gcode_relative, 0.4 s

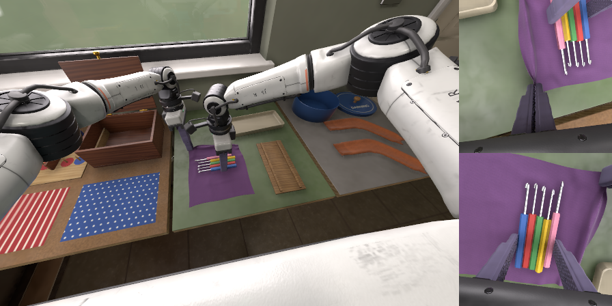R 480 -45 18, 0 0 -100, 100 2 0, 62. L 567 76 24, -21 -10 -97, -98 3 21, 2. Base. Head -10 52. Camera 144 -13 495, 61 -11 -79, -17 -98 0

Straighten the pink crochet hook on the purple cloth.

T1 G91 G1 X3.6 Y-0.6 Z0.2 A0.0 B0.0 C0.0 S59.5
T2 G91 G1 X0.0 Y0.0 Z0.0 A0.0 B0.0 C0.0 S0.0
